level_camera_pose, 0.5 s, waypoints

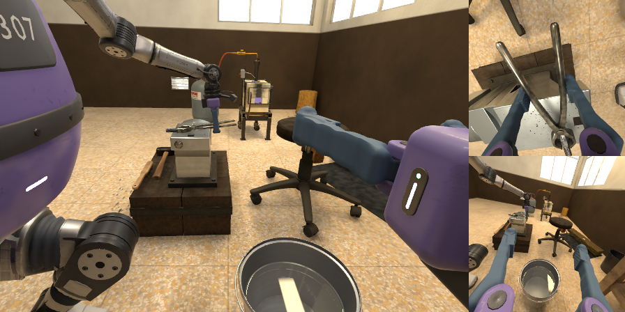R 115 57 182, 2 7 100, 100 6 -2, 100. L -67 286 972, 11 99 1, 9 0 -100, 58. Camera 548, 1 39 92, 100 -3 0
R529514296502507600600506498100 L483572493511599501509500400058

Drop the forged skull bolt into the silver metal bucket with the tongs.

L481550493564577506509500400048
